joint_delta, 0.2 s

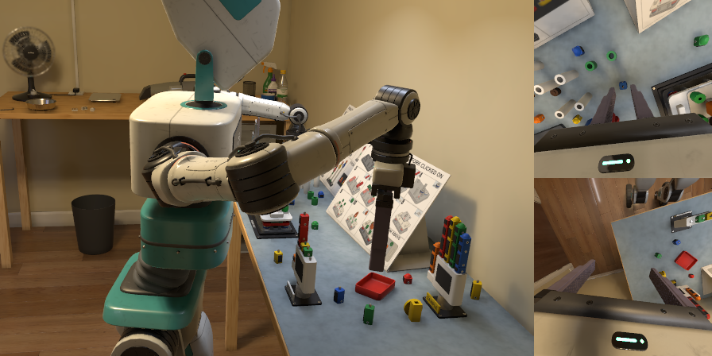R joints 119 55 -97 102 -70 103 -121, 430 -281 1117, 0 0 -100, 19 98 0, 128. L joints 92 103 -100 99 -92 82 -7, 291 589 905, -1 0 -100, -5 -100 0, 36. Torso joints 388. Base. Camera 242 -1217 1553, -2 95 -32, 100 4 5

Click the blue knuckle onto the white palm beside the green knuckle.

R500500500500500500500500 L494499493502497484500500 B500500500
